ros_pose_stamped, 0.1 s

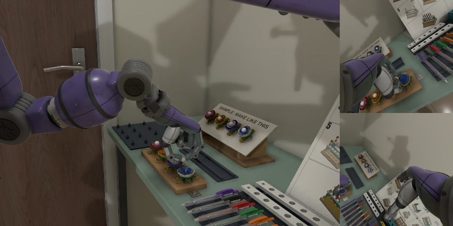R 493 -163 372, 0 0 -100, 95 30 0, 96, tips 15 -12 123, 21 106 124, 4 106 125, -13 107 122. L 443 56 48, 0 0 -100, -99 12 0, 1, tips 18 -34 106, 19 -56 108, 6 -44 65, -10 -41 57. Base. Camera 83 -458 339, 51 82 -27, 85 -53 1
right_pose: {position: {x: 0.4931, y: -0.1631, z: 0.3718}, orientation: {x: 0.591, y: 0.807, z: -0.001, w: 0.001}}
right_gripper: {position: 0.0960}
right_thumb: {thumb_x: 0.0150, thumb_y: -0.0120, thumb_z: 0.1231}
right_index: {index_x: 0.0211, index_y: 0.1057, index_z: 0.1242}
right_middle: {middle_x: 0.0040, middle_y: 0.1062, middle_z: 0.1253}
right_ring: {ring_x: -0.0125, ring_y: 0.1067, ring_z: 0.1216}
left_pose: {position: {x: 0.4432, y: 0.0564, z: 0.0481}, orientation: {x: -0.664, y: 0.747, z: -0.002, w: 0.002}}
left_gripper: {position: 0.0014}
left_thumb: {thumb_x: 0.0178, thumb_y: -0.0339, thumb_z: 0.1065}
left_index: {index_x: 0.0191, index_y: -0.0565, index_z: 0.1080}
left_middle: {middle_x: 0.0062, middle_y: -0.0442, middle_z: 0.0647}
left_ring: {ring_x: -0.0098, ring_y: -0.0414, ring_z: 0.0575}
base: {forward: 0.0000, left: 0.0000, turn_left: 0.000}

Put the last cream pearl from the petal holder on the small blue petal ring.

right_pose: {position: {x: 0.4930, y: -0.1631, z: 0.3719}, orientation: {x: 0.591, y: 0.807, z: -0.001, w: 0.001}}
right_thumb: {thumb_x: 0.0149, thumb_y: -0.0119, thumb_z: 0.1231}
left_pose: {position: {x: 0.4400, y: 0.0428, z: 0.0436}, orientation: {x: -0.660, y: 0.751, z: -0.003, w: -0.002}}
left_gripper: {position: 0.0000}
left_thumb: {thumb_x: 0.0185, thumb_y: -0.0369, thumb_z: 0.1042}
left_index: {index_x: 0.0197, index_y: -0.0524, index_z: 0.1058}
left_middle: {middle_x: 0.0062, middle_y: -0.0442, middle_z: 0.0646}
left_ring: {ring_x: -0.0098, ring_y: -0.0410, ring_z: 0.0578}
base: {forward: 0.0000, left: 0.0001, turn_left: 0.000}
